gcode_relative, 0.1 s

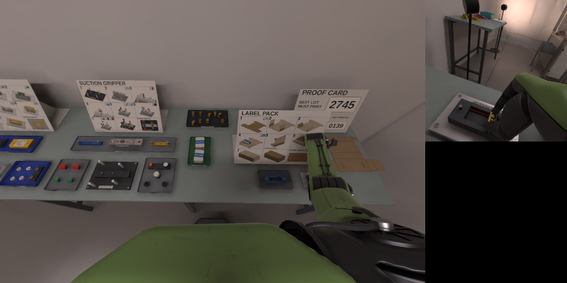R 351 -522 45, -3 -34 -94, -100 6 1, 6, tips 15 31 124, 16 59 126, 7 45 62, -10 43 55. Base. Head -1 58. Camera 119 -2 781, 53 -1 -85, -2 -100 0

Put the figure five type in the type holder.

G91 G1 X0.0 Y0.0 Z0.0 A0.0 B0.0 C0.0 S8.8
M100 (thumb) 0.0 -1.1 0.0
M100 (index) 0.0 2.3 0.1
